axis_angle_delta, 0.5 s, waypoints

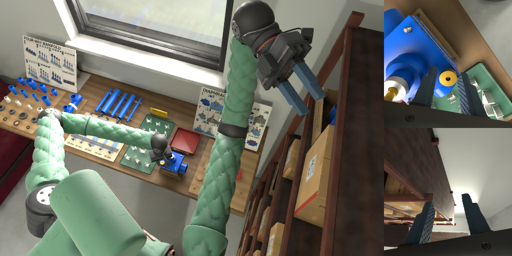R 423 -305 1091, -63 -76 -13, 4 -19 98, 40. L 575 179 117, 0 0 -100, -69 73 0, 31. Base. Camera 46 -250 1482, 49 23 -84, 44 -90 1

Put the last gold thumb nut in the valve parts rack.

right position: -0.1 0.0 0.0
left position: 0.0 0.0 0.0; rotation: 0.00 0.00 -1.00 65.7
base: 0.0 0.0 0.0
